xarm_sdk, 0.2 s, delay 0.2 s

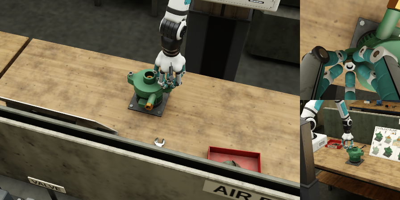R 479 -119 136, 0 0 -100, -63 -78 0, 28, tips 0 -22 147, 21 -7 146, 12 18 146, -12 18 146, -20 -6 146. Base. Camera 1366 54 1090, -62 -17 -76, -27 96 1
arm.set_servo_cartesian([478.7, -118.5, 136.1, 179.9, -0.1, -39.2])
arm.set_gripper_position(148)
arm.move_thumb(0.0, -22.0, 147.2)
arm.move_index(20.6, -6.9, 146.1)
arm.move_middle(12.3, 18.0, 146.1)
arm.move_ring(-12.4, 17.5, 146.3)
arm.move_little(-19.9, -5.9, 146.1)
base.move(0.0, 0.0, 0.0)

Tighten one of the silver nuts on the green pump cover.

arm.set_servo_cartesian([478.9, -118.4, 135.5, 179.9, 0.0, 10.2])
arm.set_gripper_position(152)
arm.move_thumb(0.0, -22.0, 147.0)
arm.move_index(20.5, -7.1, 146.8)
arm.move_middle(12.8, 18.1, 146.8)
arm.move_ring(-13.4, 18.5, 146.3)
arm.move_little(-20.3, -6.6, 146.1)
